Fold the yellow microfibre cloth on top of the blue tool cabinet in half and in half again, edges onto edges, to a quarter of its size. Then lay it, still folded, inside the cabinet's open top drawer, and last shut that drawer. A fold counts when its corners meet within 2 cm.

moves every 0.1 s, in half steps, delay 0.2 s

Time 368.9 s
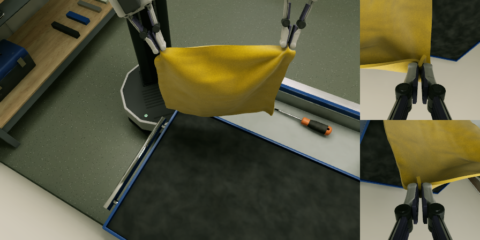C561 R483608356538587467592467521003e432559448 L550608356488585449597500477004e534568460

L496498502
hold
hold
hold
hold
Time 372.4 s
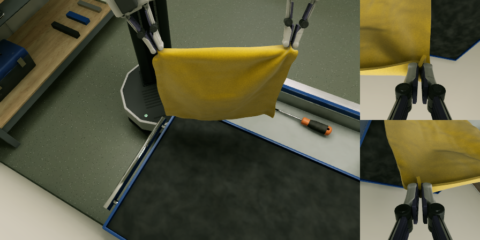C561 R482608356538587467592467521003e431558448 L552607356488585448597500477004e535568460

hold
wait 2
R494508499501500503500 L497506501
R493518496501502505500 L495516497
R492528491503502506500 L493528492
R491534488502502508500 L494534487
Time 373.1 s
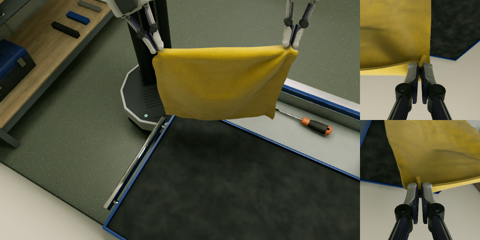C561 R482608356538587467592468521003e431558448 L551608356488585448597500477004e535568460

R491538483500500507500 L494540483497500501500
R491542479495502504500 L494542478
R492542474489502503500 L494544474495502501500
R492544470486502501500 L495544469493500500500
R494544467486502501500 L497544466490500501500
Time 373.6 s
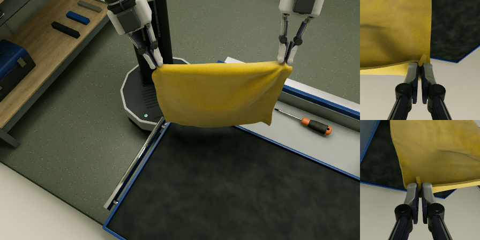C561 R480617352533589468594472519003e433561443 L550617351487584448597500477004e535571456

R494542462484504500500 L499542462490500501500
R495536460485504503500 L498536460491500499500
R495528460485504505500 L498530460492498498500
R496522459489504507500 L496524459492498498500
R496520459488504509500 L496520459492498498500
